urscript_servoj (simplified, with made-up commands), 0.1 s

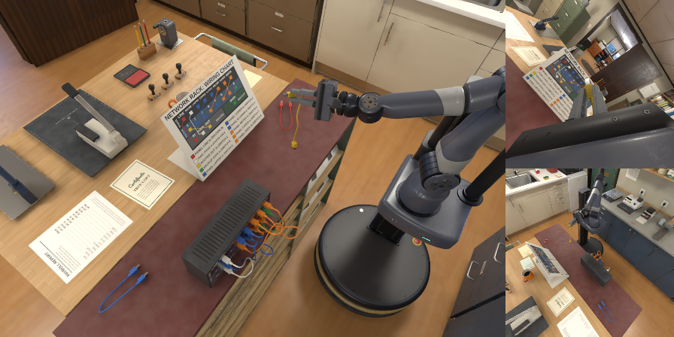R joints 63 1 105 71 -16 46, 236 -475 1277, 19 -97 -16, -35 -22 91, 13. Torso joints 512. Base. Camera 950 -124 2005, -47 -33 -82, -58 81 0
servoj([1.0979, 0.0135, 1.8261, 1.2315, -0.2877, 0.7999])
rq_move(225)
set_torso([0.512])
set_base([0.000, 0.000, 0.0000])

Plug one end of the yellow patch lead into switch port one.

servoj([1.0708, 0.0107, 1.8187, 1.2581, -0.3469, 0.7917])
rq_move(255)
set_base([0.000, 0.000, 0.0001])
